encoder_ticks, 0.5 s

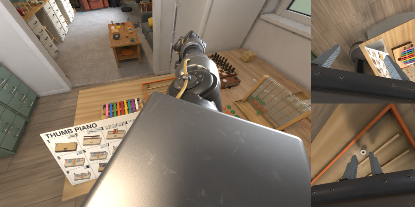R joints 61 79 -119 31 -46 42 -38, 212 -866 838, 0 0 -100, -99 -17 0, 29. L joints 127 -11 -143 43 -84 67 129, 624 108 1249, 0 0 -100, 0 -100 0, 110. Torso joints 780. Head -66 52. Camera 81 -69 1469, 25 -56 -79, -91 -41 0
2745,2944,696,2404,1520,2522,1611,29,3498,1922,421,2537,1096,2813,3513,110,780,1296,2639

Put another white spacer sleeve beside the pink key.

2702,2928,701,2384,1558,2545,1639,32,3498,1921,419,2536,1097,2815,3513,110,780,1298,2639
